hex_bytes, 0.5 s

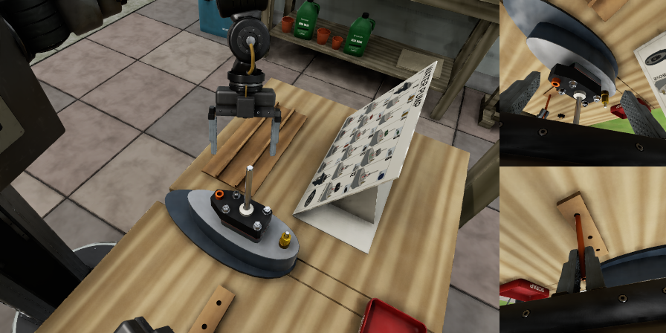R -82 572 88, 30 90 32, -73 0 68, 8. L 12 475 434, 0 90 -43, 100 0 0, 110. Base. Camera 1468, 4 77 63, 100 -5 0

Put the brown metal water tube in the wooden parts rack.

8287FF857800800800FFF80080080080080080000D800800800
